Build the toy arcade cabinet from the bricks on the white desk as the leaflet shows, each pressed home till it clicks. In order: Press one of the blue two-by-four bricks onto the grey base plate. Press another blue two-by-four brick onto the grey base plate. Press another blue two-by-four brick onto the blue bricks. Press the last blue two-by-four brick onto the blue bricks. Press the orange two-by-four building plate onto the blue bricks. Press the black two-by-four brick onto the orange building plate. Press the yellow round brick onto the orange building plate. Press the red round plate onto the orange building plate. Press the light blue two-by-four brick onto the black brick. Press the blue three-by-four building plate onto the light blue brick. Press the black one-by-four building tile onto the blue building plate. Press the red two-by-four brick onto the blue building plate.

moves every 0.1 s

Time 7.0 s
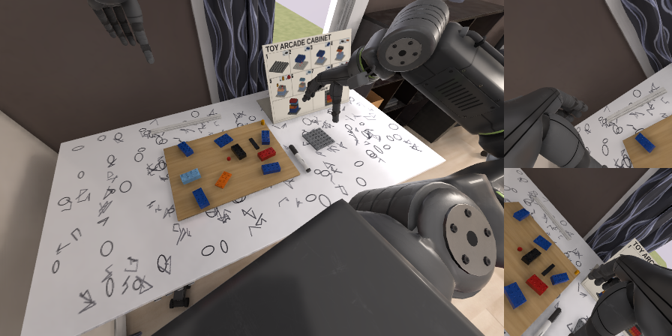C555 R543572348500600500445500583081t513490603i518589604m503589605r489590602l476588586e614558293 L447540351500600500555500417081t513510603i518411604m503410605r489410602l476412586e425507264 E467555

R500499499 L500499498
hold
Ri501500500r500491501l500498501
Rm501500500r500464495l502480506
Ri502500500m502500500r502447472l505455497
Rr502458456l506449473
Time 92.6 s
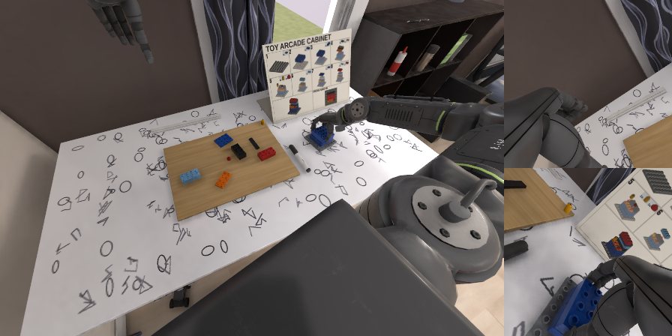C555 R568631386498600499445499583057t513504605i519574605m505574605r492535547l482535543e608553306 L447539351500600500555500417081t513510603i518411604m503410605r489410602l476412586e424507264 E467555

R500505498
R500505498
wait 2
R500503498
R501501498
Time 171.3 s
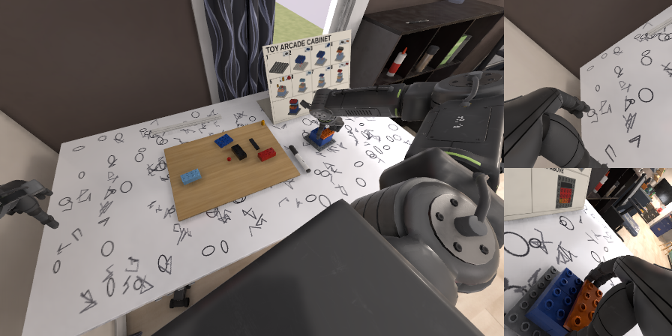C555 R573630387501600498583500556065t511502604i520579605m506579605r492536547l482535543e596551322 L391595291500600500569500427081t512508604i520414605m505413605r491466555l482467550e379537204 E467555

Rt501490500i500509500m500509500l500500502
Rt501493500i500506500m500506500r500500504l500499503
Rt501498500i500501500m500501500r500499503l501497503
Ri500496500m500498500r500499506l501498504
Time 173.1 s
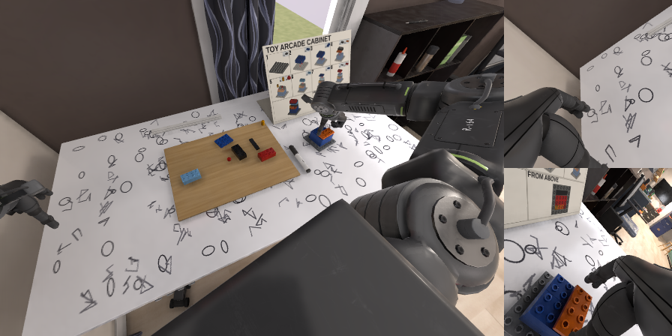C555 R573624387501600498583500556069t513499604i519581607m506581605r492534555l482533550e598551320 L391595291500600500569500427081t512508604i520414605m505413605r491466555l482467550e379537204 E467555

Rt500512500m500488500
Rt500512500i501492499m500488500
R501500499501500500500t500512500i500488500m500488500
Rt500511500i500487500m500488500
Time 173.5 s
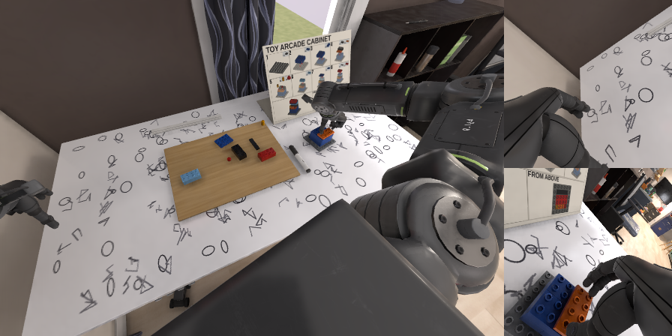C555 R573624387501600499583500556040t513514605i520570605m505565605r492534555l482533550e598551320 L391595291500600500569500427081t512508604i520414605m505413605r491466555l482467550e379537204 E467555

R501499498t500510500i500488500m500488500
Rt500510500i500488500m500488500
R501498499501499501500t500510500i500489500m500495500
Rt500503500i500490500m500495500
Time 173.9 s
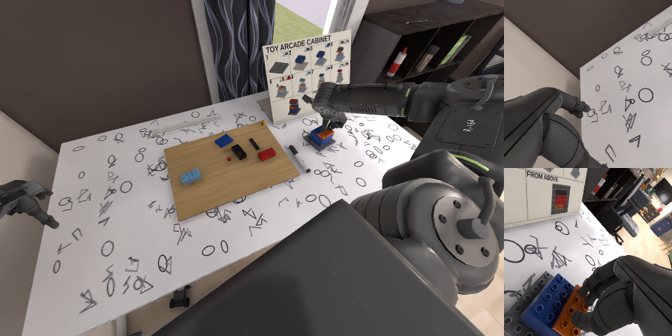C555 R573624386501600499583500556013t513527605i520554605m506551605r492534555l482533550e598551319 L391595291500600500569500427081t512508604i520414605m505413605r491466555l482467550e379537204 E467555

R501499499t500504500i500495500
R501500498t500503499i500499500m500498499
R501501498t501513496i499496498m499494497r500500499l500500499
R500502498t500503499i500498499m500498499r500499500l500500501
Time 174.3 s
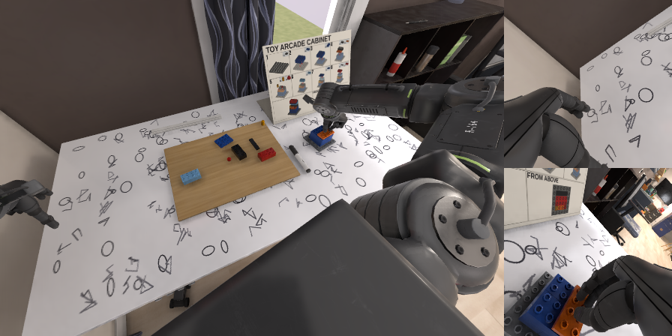C555 R573624386500600500582500557002t513533603i520548605m505547604r492534555l482533550e599551319 L391595291500600500569500427081t512508604i520414605m505413605r491466555l482467550e379537204 E467555

R500503498t501509496i499494498m500495498r500500498l500500499
R500505498t502515493i499492497m500492497r500500497l501500498
R501506498t502517492i498491497m499491496
R500507499t502514493m499494496r500500498l501500498
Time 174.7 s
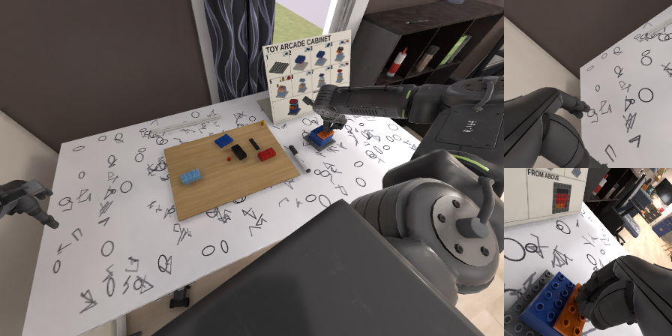C555 R573626386500600500582500557000t513539601i519544604m505542603r492534553l483533548e599551319 L391595291500600500569500427081t512508604i520414605m505413605r491466555l482467550e379537204 E467555

R500510499t499491503i501504502m500505502r500500502l500500502
R500513499i501505502r500500502l500500502
R500513499
R500514499i501506503m501505503r500500502l500500501
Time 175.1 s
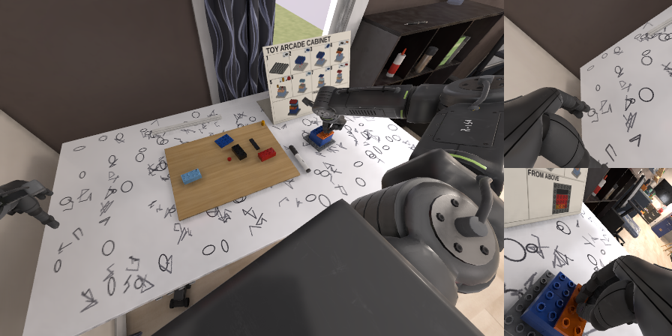C554 R573626388500600501582499557000t513536602i519544604m505544603r492534554l483533549e598551321 L391595292500600500569500427081t512508604i520414605m505413605r491466555l482467550e380537205 E467555

Rt500493503i501507503m501506503
Rt500492503i502508503m501507503
Rt500490503i502510503m500507503
Rt500488504i503511503m500508504
R502511500t501487504
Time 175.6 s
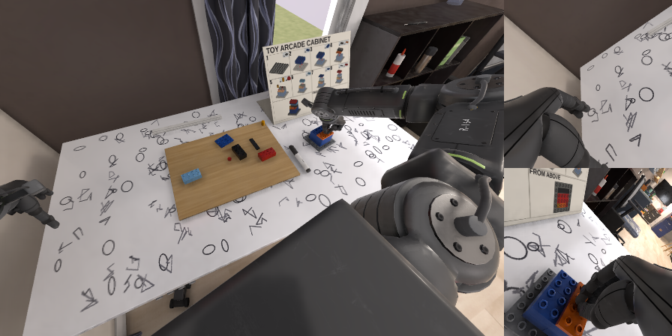C554 R573627387500600501582499557000t512538602i519544604m505545603r492534556l482533550e598551321 L391595292500600500569500427081t512508604i520414605m505413605r491466555l482467550e380537206 E467555

R502510500t501485504i503512503m501509504
R502507500t501483505i503513504m501509505
R502504500t501482504i503514504m501510505
R502502500t501480504
R502499500t502479504i503515503m501511505
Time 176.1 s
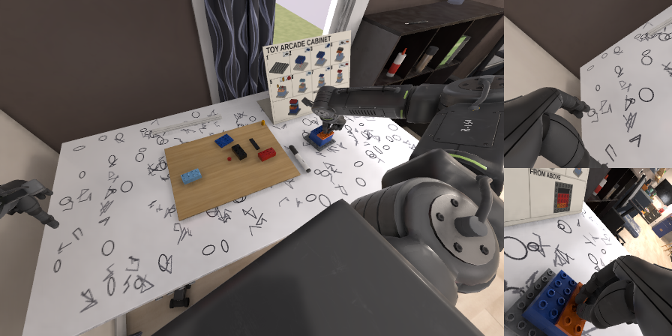C555 R573626387500600500582500557006t513530605i520549606m505549606r492534556l482533550e598551320 L391595292500600500569500427081t512508604i520414605m505413605r491466555l482467550e379537205 E467555

R502497500t502480503i503516503
R502495500t501491502i502511502
hold
Rt499504499i500501500m500498499
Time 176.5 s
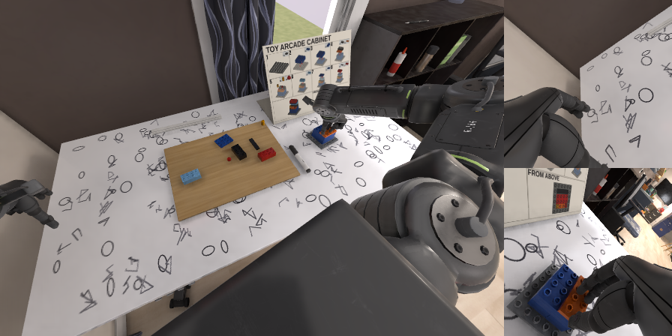C555 R573625386500600500582500557024t513521607i522558608m506556609r492534556l482533550e599551319 L391595291500600500569500427081t512508604i520414605m505413605r491466555l482467550e379537204 E467555

R500498499t499509498i499496499m499494497
Rt499509498i498493498m499493497
Ri498492498
Rt500499499i499498498m500502499
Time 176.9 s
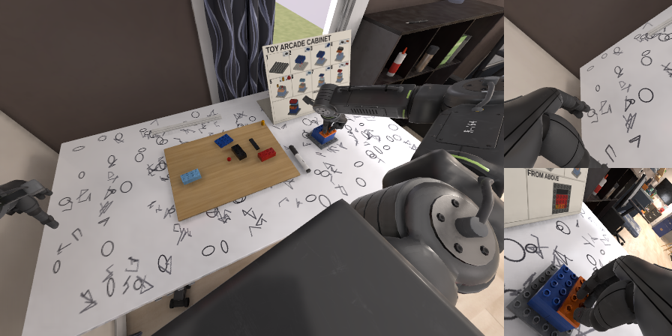C555 R573625386500600500582500557007t512530605i520550606m505549606r492534556l482533550e599551319 L391595291500600500569500427081t512508604i520414605m505413605r491466555l482467550e379537204 E467555

R499495499t500492500i500506500m500509500
R496491498t500486500i500513500m500514500
R486489496t500483500i500516500m500516500
R476490494500499500500t500482500i500517500m500517500e490488511 Le500499501
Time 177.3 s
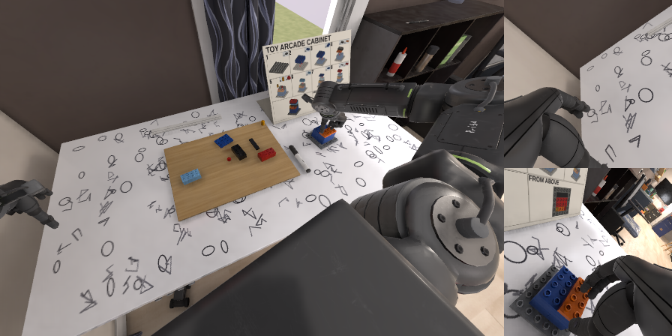C555 R571623386500600500582500557038t512514605i520565605m505565605r492534556l482533550e599551319 L391595291500600500569500427081t512508604i520414605m505413605r491466555l482467550e379537204 E467555

R463494492500495500500t500482500i500517500m500517500
R455497491500490500500t500482500i500517500m500518500
R452499489500484500500t500486499i500512499m500513499
R455500489500480500500t500493499i500507499e489500511
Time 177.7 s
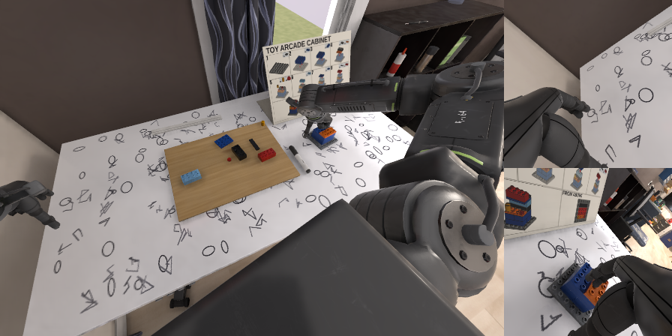C555 R557623383500600500575500567079t512494604i520585605m505585605r492534556l482533550e594548323 L391595291500600500569500427081t512508604i520414605m505413605r491466555l482467550e379537204 E467555

R459500490500477500500m500503500
R462500491500477500500
R464500493500477501500
R466500493500477501500
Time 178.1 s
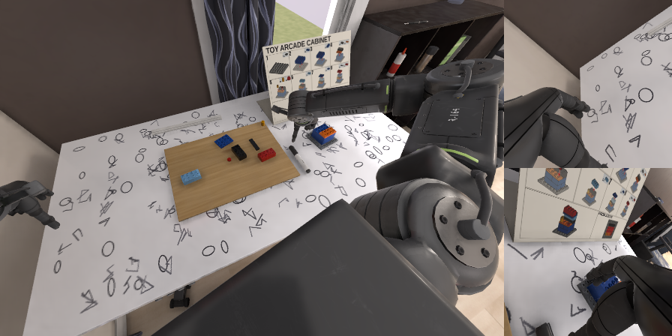C555 R544623380500600500555500584081t512493604i520587605m505587605r492534556l482533550e592548326 L391595291500600500569500427081t512508604i520414605m505413605r491466555l482467550e379537204 E467555

R467499493500477501500
R469499493500476500500
R469499493500477500500
R469501492500477500500e496504504
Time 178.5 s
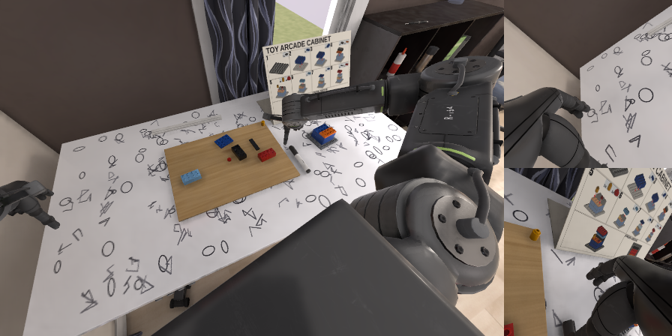C555 R533623378501600500530500595081t512493604i520587605m505587605r492534556l482533550e590548327 L391595291500600500569500427081t512508604i520414605m505413605r491466555l482467550e379537204 E467555

R468502492500477501500 Le500498501
R469502491500477501500e496506504
R469500492500477501500
R470500492500477501500
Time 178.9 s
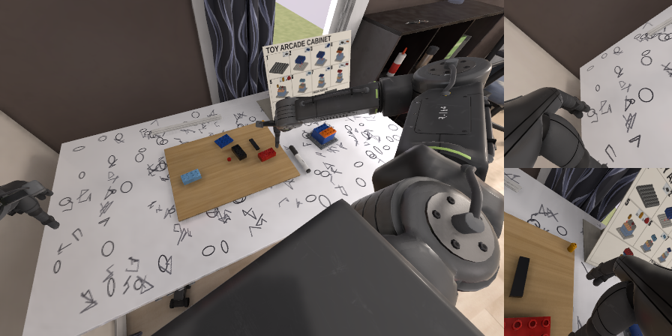C555 R522623376500600500504500600081t512493604i520587605m505587605r492534556l482533550e588549329 L391595291500600500569500427081t512508604i520414605m505413605r491466555l482467550e379537204 E467555

R469499494500477500500
R468500494500477500500
R467500494500477500500
R466499493500477501500
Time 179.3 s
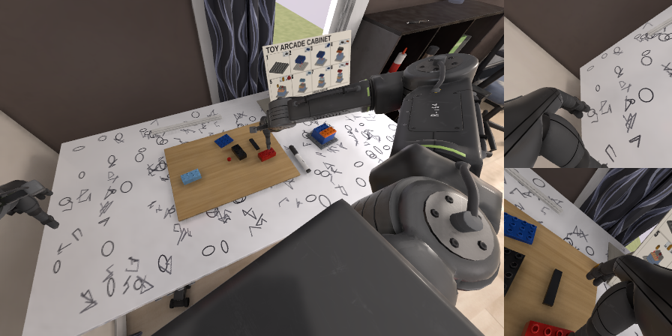C555 R512623374501600500477500597081t512493604i520587605m505587605r492534556l482533550e584548331 L391595291500600500569500427081t512508604i520414605m505413605r491466555l482467550e379537204 E467555

R464499492500477501500e486503509
R462500491500477501500
R459501490500478501500
R458503491500480501500
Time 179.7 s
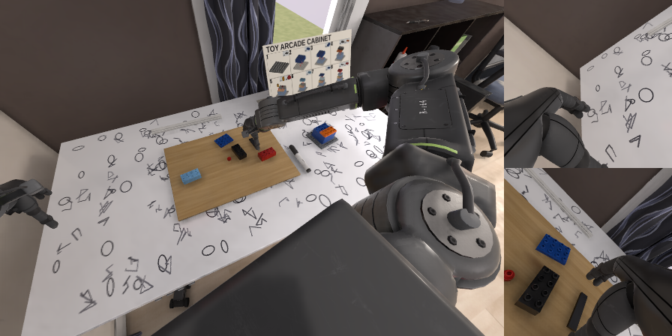C555 R499623371500600500453500588081t512493604i520587605m505587605r492534556l482533550e579548334 L391594291500600500569500427081t512508604i520414605m505413605r491466555l482467550e379537204 E467555

R461509491500485501500
R467516491
R479522493
R488525496500499500500
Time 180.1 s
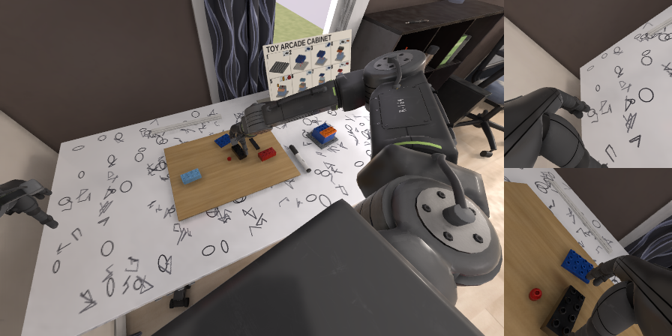C555 R488629369500600500444500583081t512493604i520587605m505587605r492534556l482533550e570550338 L391594291500600500569500427081t512508604i520414605m505413605r491466555l482467550e380537204 E467555

R496524499
R499520500
R500515500
R500510499e495503501
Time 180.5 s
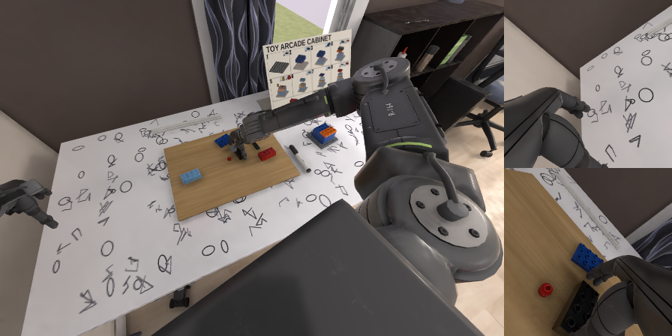C555 R488635369500600500444501583081t512493604i520587605m505587605r492534556l482533550e567554339 L391594291500600500569500427081t512508604i520414605m505413605r491466555l482467550e380537204 E467555

R500505499
hold
R501501499
hold
hold
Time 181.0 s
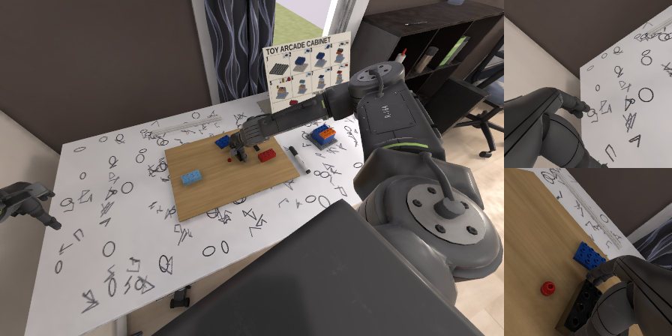C555 R488638369500600500444500583081t512493604i520587605m505587605r492534556l482533550e566556339 L391596291500600500569500427081t512508604i520414605m505413605r491466555l482467550e379537204 E467555

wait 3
R501500500
hold
hold
R501499499
hold
hold
Rt500506501i500493501m500496500
hold
